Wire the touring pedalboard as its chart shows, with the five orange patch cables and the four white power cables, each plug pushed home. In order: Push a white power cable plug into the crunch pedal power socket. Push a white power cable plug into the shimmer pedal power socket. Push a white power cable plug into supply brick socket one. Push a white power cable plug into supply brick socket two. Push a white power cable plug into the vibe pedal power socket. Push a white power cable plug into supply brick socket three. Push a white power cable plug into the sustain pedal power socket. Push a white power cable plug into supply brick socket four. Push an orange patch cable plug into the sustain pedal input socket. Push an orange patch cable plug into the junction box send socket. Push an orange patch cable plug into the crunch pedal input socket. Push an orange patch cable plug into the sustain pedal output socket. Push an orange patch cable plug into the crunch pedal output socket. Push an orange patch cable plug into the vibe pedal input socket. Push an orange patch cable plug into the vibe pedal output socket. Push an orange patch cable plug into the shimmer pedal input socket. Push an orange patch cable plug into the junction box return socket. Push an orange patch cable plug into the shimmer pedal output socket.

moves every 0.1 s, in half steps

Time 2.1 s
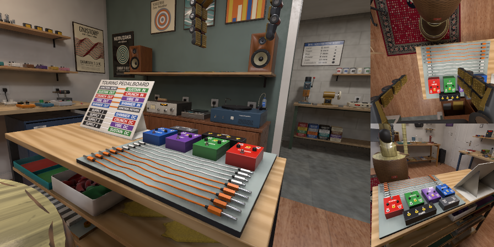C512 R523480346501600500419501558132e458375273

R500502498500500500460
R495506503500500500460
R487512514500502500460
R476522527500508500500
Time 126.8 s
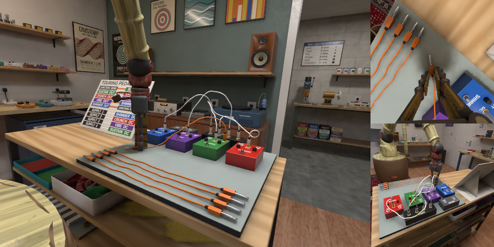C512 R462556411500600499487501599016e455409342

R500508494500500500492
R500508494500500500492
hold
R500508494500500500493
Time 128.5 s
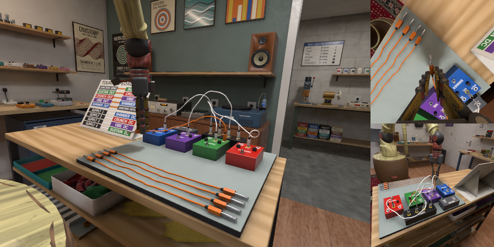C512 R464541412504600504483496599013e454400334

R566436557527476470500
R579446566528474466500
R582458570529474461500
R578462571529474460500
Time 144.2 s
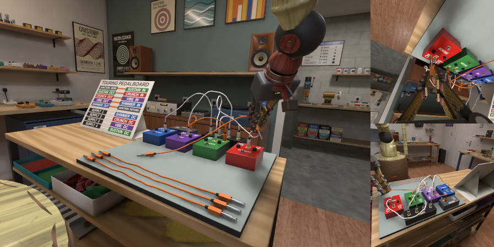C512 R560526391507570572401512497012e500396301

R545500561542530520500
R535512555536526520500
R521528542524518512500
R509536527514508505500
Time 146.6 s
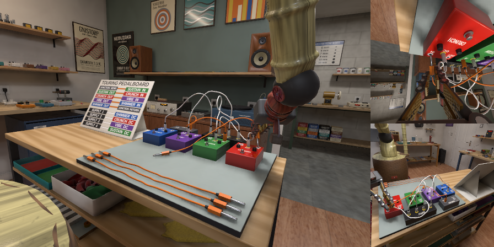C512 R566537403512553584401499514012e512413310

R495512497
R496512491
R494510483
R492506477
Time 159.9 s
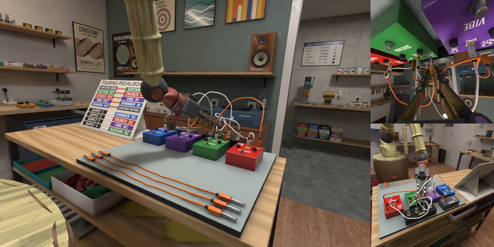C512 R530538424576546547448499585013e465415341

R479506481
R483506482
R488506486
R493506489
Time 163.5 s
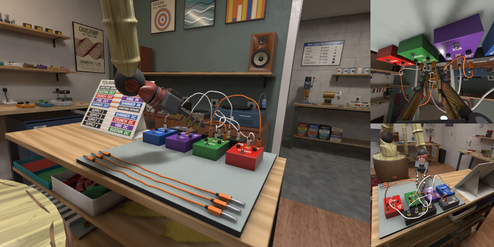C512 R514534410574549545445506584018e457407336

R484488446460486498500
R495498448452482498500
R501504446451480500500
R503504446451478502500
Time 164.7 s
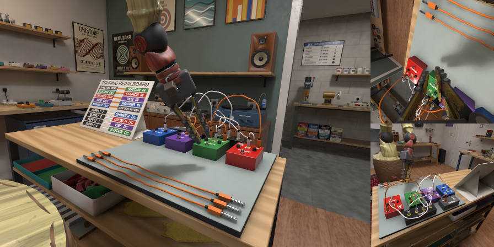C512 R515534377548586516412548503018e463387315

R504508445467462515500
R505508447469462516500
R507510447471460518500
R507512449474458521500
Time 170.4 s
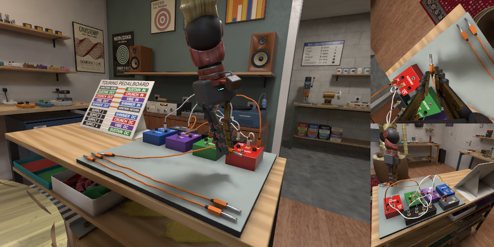C512 R531538368530595511412532465012e477388310

R523488558527540485500
R525484556529540484500
R524480554531540486500
R522480552534538487500e493512520
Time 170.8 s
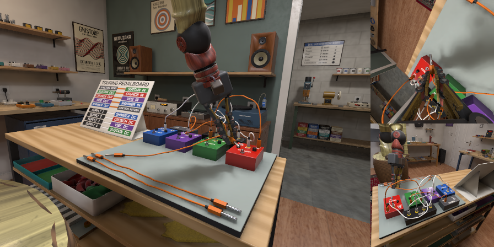C512 R536534381544588519411545500012e475390314

R521480550538538488500e495512520
R521478548541538490500e495512520
R520478546543538491500
R520478544546536492500
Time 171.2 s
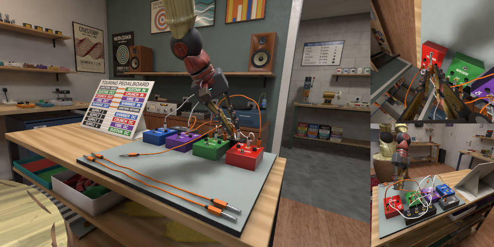C512 R540530392557577528419546537012e474393317

R521478540546534492500
R522480536548532494500
R525482533548530496500
R528488528549526498500
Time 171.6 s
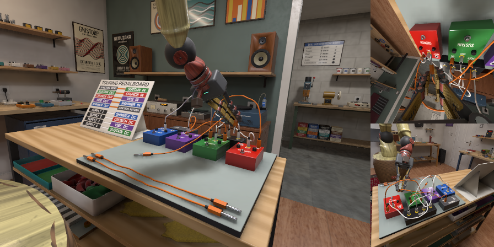C512 R544526400567565536432534565012e473397320

R533494523549524500500
R543506516550522502500
R549518512544518501500
R539532507527510501500
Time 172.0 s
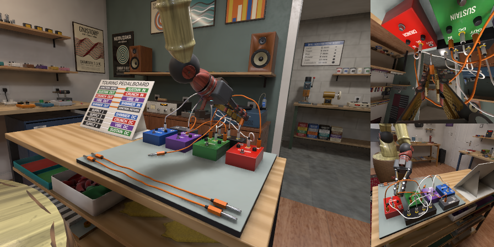C512 R552526407574549546446504584012e476405324

R526540504513504501500
R512532499504502499500
R503518495
R501508496
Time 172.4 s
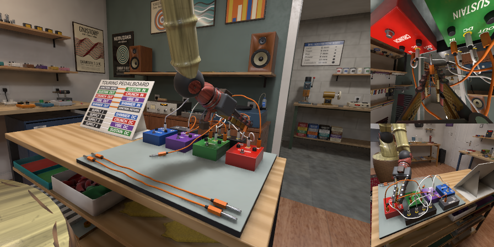C512 R556533408575546547447500585012e479411328

hold
hold
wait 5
R501500496
hold
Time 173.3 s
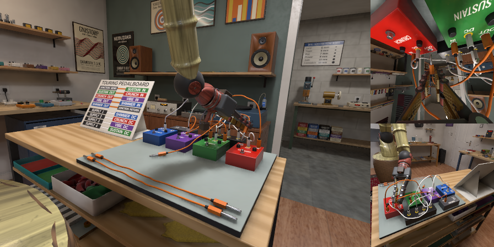C512 R556533408575547547448500585012e480411328

hold
R501502496
R503508495
R503512497
R503514497
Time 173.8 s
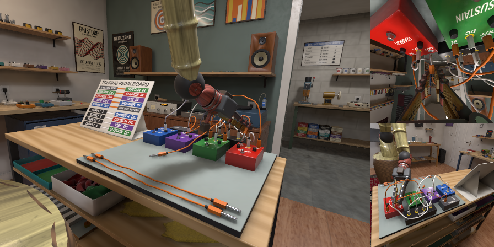C512 R556534408575547546448500585012e480412328

R501514498
R501514496
R501512496
R501510498
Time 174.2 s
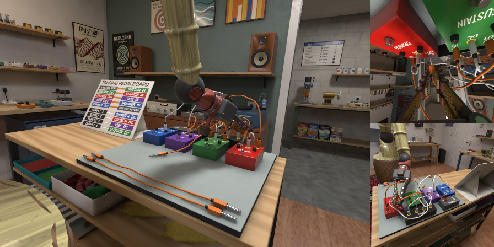C512 R556537408575547546448500585012e481414329

R499510496
R494508493
R489504488
R481504484
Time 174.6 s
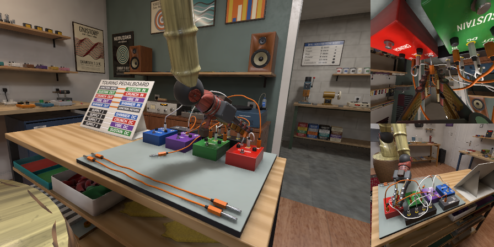C512 R556537408576546547448499585013e481414330

R477506481
R477508481499500502500
R479508483
R486506487
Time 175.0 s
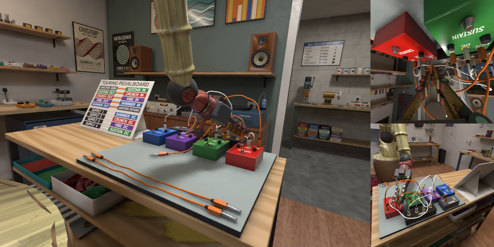C512 R551537405576546547447499585013e478413329

R494506491
R499506494
R503508497
hold
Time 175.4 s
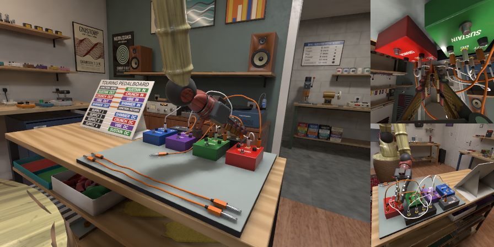C512 R551538405575546547448499585012e478413329

hold
hold
R501514496
R499524496
R499530496
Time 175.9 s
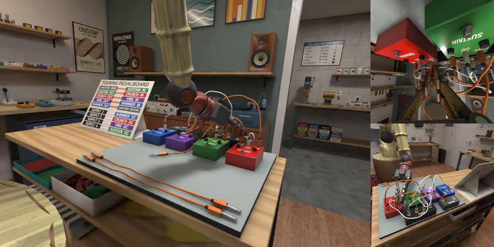C512 R551539405575546547448499585012e479415330

R497532495
R497538495
R497540495
R495532495
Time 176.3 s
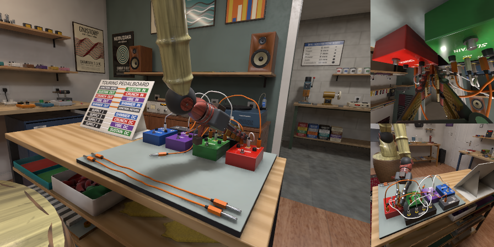C512 R551543405576545547448499585013e480418332

R495524495
R495514495
R497504495
R497500495
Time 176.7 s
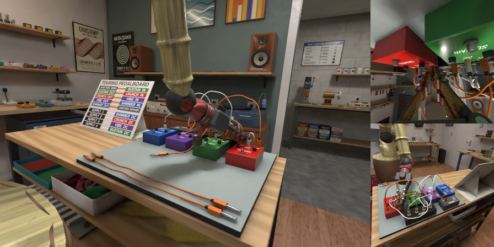C512 R551543405576545547448499585012e480418332

R496496493
hold
hold
R495496495500500500515
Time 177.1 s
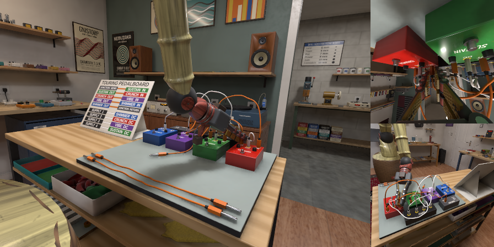C512 R551543405575546547448499585012e479417331

R495496495500500500506
hold
hold
R497496495
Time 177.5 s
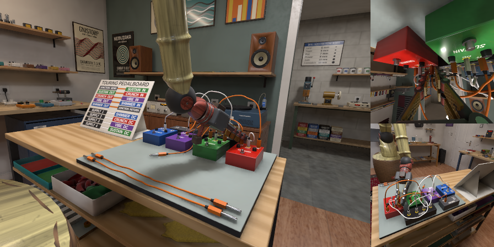C512 R550543404575546547448499585019e479416331

hold
R499498494
R487490489
R470476479
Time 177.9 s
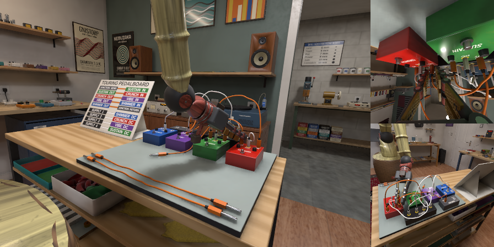C512 R549542403575547547448499585019e478415330

R458464472
R445464471500500506506
R437472473498502517500
R435480480495506530500
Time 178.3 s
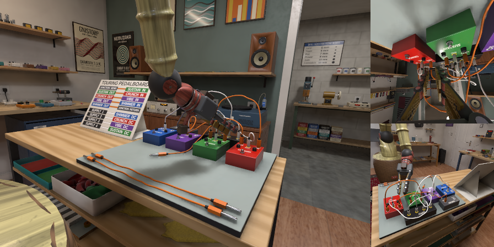C512 R538534398573551546448497585019e471406323

R436490485492510541500
R438500493490512548500
R439508497488512551500
R442510500487512547500
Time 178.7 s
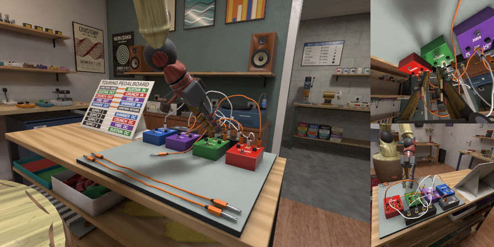C512 R524533396556574536458488590025e466395317

R453508502489510538500
R462508504491508529500
R466508503492508525500
R465510501492510525500
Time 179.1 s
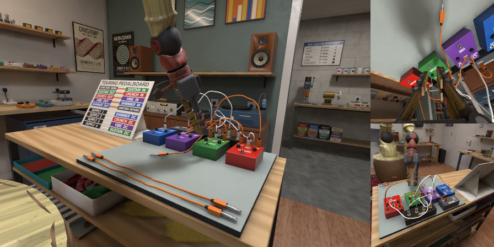C512 R515535397540588527467486593025e467391318

R465510501490510525500
R465510501489510528500
R461510502487510528500
R451510502484514533500
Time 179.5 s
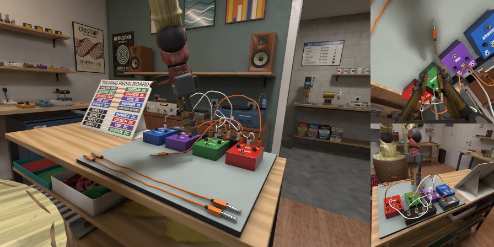C512 R507536397525596516477489597025e468392321

R440508507479516538500
R438508508480516534500
R444510506484512527500
R459508502491506515500
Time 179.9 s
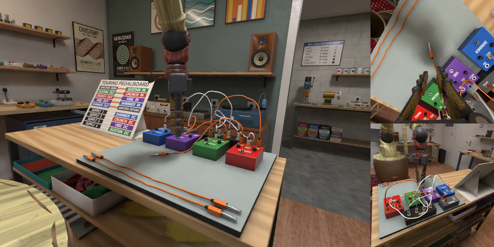C512 R496537398505600502488498599025e469396327

R475504498498502507500
R487502497
R495500497
hold
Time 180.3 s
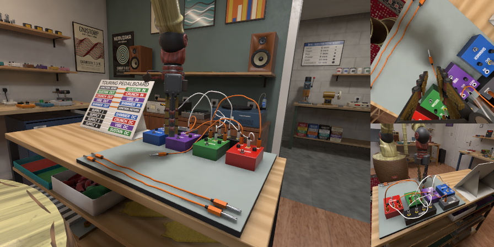C512 R491538399501600500490500599025e468396327

hold
hold
R493518496500494500500
R486536495500484500500
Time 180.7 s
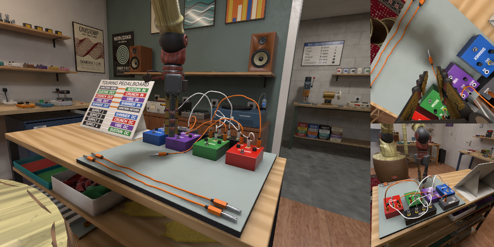C512 R491538399500600500490500599025e468397328

R484554494500474500500
R487560497500470500500
R489560497500478500500
R493550498500490500500
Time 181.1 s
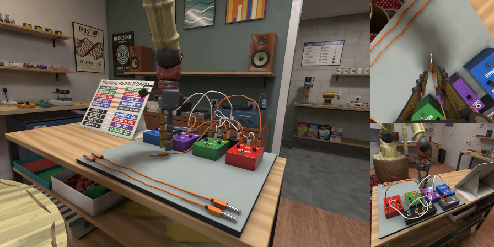C512 R487551398500600499471501596025e468403334

R500536498502496500500
R501524498
R501512498
R501508498500500500490
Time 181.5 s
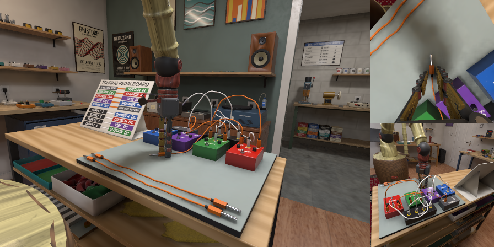C512 R487556398501600500469500595025e469405337

R501508498500500500490
R501508498500500500490
hold
hold
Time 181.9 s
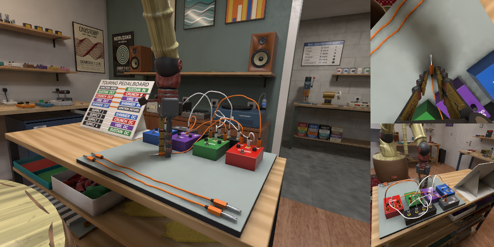C512 R487556399500600500469501595024e469405337

hold
R499508496500500500479
hold
hold
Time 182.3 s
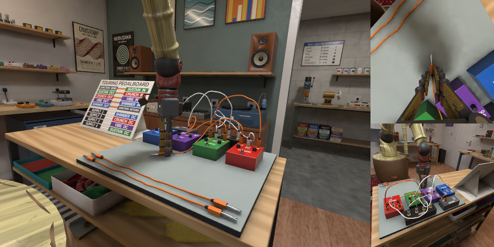C512 R487556399500600500469500595013e469406337

hold
hold
hold
R501488496
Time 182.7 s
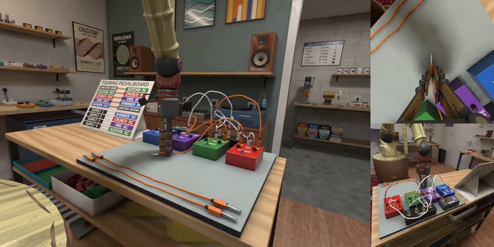C512 R487556399500600500469500595012e469406337

R501466496
R504438501504498501500
R510426506508492500500
R523432519517480502500
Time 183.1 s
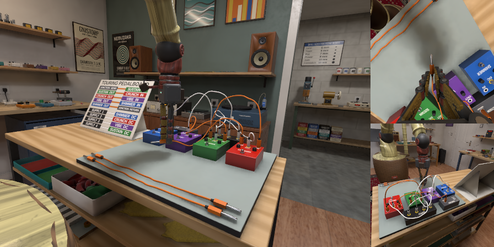C512 R489543400500600504464496593012e468399330

R535446532527468501500
R543458540535462499500
R546466544538462496500
R543472539537464492500
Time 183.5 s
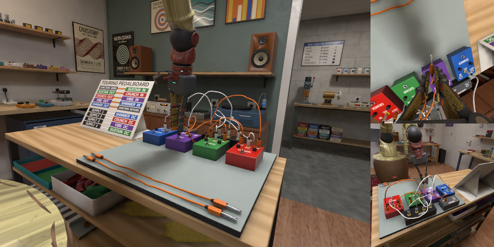C512 R498535409497596528441475577012e472394323

R540478533534468489500
R536478528532470488500
R534478526529472486500
R533478525529474486500
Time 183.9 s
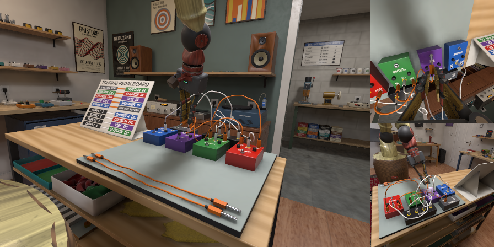C512 R505531415497589546425467558012e475393319

R531478523529476484500
R530476521530476480500
R528476522529476478500
R531478523533476475500
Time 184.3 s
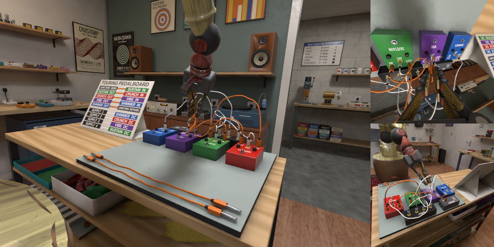C512 R513525422499576565411469534012e478395316

R530480527534476471500
R523486531535476466500
R511492536534478464500
R499512535534482464500
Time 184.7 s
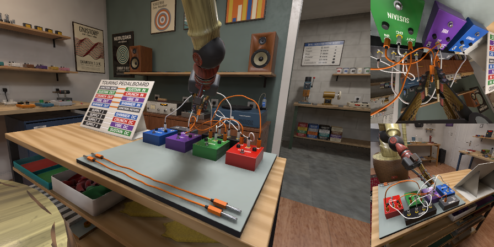C512 R517523430502558582402486513012e479403313

R490530532531486467500
R489544521519492477500
R493544512510496489500
R497532503
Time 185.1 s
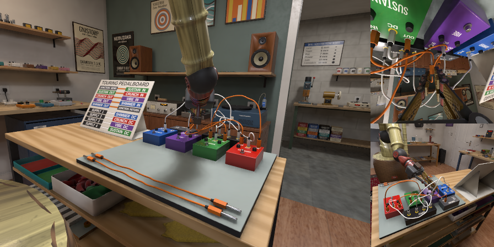C512 R516531434505547588400499506012e479415317

R498520499
R498510499
hold
R500502498
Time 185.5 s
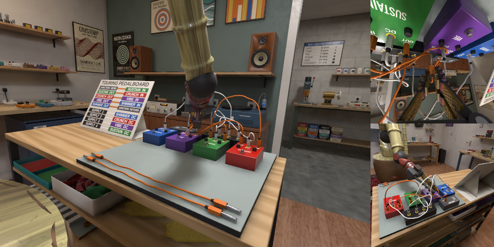C512 R516533435505547588400499506012e480417318

hold
hold
hold
R500502498
R500506500
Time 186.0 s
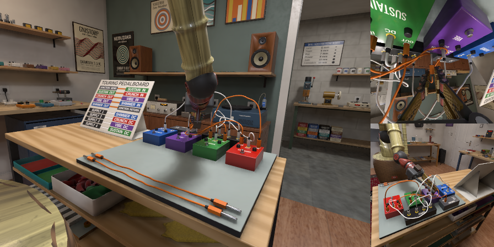C512 R516533435505547588400499506012e480417318

R500512500
R500514500
R500514498
R501512496
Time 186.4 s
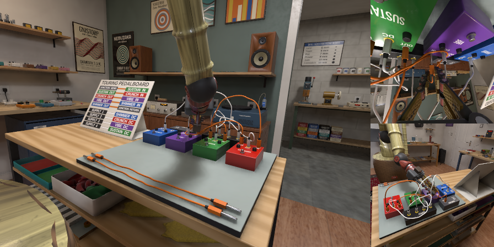C512 R516536435505547588400499506012e481419320

R501510496
R501510498
R499510496
R499510490500500498500
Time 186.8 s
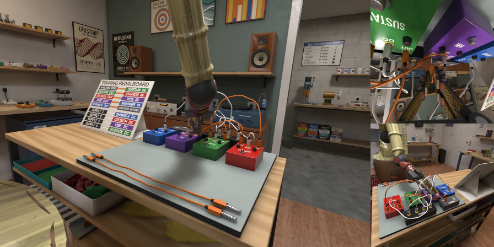C512 R516538435505547588400499506012e481421320

R500504484
R500504475500500500500
R498506468
R500508467
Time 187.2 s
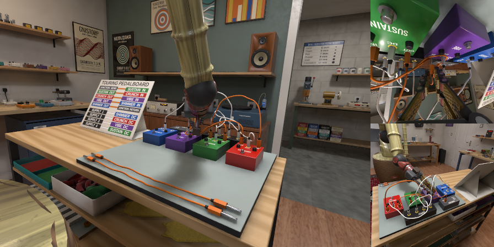C512 R515537431505545589400499506013e481420318

R501508471
R501506479
R500506485
R500506494
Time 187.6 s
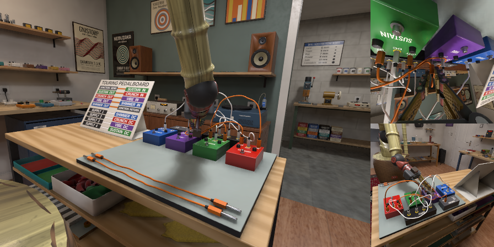C512 R515538428505546589400499506012e481419317

R500506498
R500506500
hold
hold
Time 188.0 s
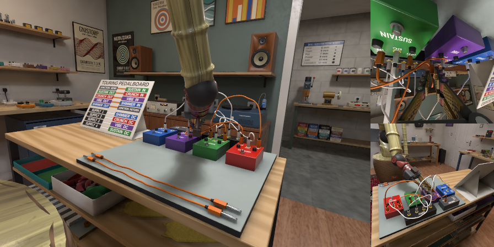C512 R515538429505547588400499506012e481419317

hold
R500514498
R499524496
R499530496
